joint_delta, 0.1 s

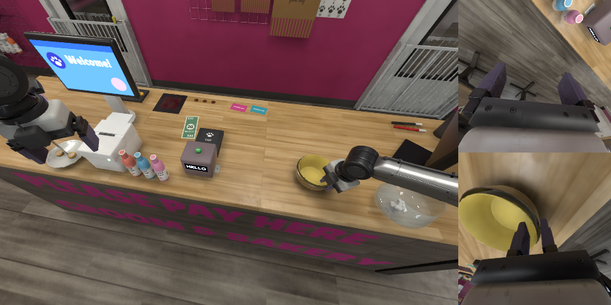R joints 43 82 -65 113 71 -66 123, 407 -467 69, 14 0 -99, -99 0 -14, 22. L joints 87 36 -63 85 86 -115 48, 581 230 357, 0 0 -100, 0 -100 0, 94. Torso joints 356. Camera 230 -24 677, 56 -19 -80, -32 -95 0

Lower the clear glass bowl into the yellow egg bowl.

R502503502504503496500500
